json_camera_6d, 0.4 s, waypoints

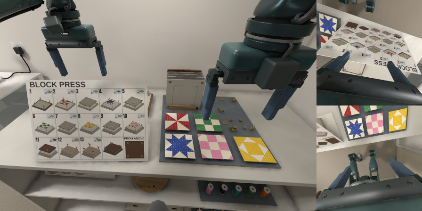R 152 13 266, 0 79 61, 100 0 0, 110. L -224 -102 419, 0 79 61, -100 0 0, 110. Base. Head 0 38. Camera 491, 0 -79 -61
{"right": {"position": [0.152, 0.013, 0.266], "rotation": [-0.001, -0.613, 0.790, 1.000, -0.001, 0.001], "gripper": 0.110}, "left": {"position": [-0.224, -0.102, 0.419], "rotation": [0.002, 0.612, -0.791, -1.000, 0.002, -0.002], "gripper": 0.110}, "base": [0.000, 0.000, 0.000], "head": [-0.001, 0.660]}

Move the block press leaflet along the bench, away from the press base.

{"right": {"position": [0.152, 0.013, 0.266], "rotation": [-0.001, -0.613, 0.790, 1.000, 0.000, 0.001], "gripper": 0.110}, "left": {"position": [-0.224, -0.102, 0.419], "rotation": [0.002, 0.613, -0.790, -1.000, 0.001, -0.002], "gripper": 0.110}, "base": [0.019, 0.031, -0.013], "head": [-0.002, 0.661]}
